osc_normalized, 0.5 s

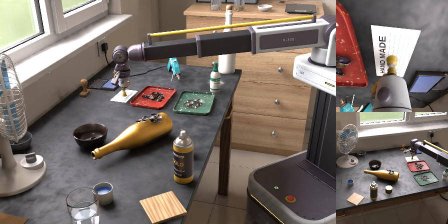R 829 -406 -1, 0 0 -100, 88 -48 0, 0. Camera 1363 1081 716, -40 -80 -46, -89 46 -3

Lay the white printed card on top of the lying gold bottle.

[0.005, 0.115, 0.329, 0.000, -0.015, -0.027, 1.00]
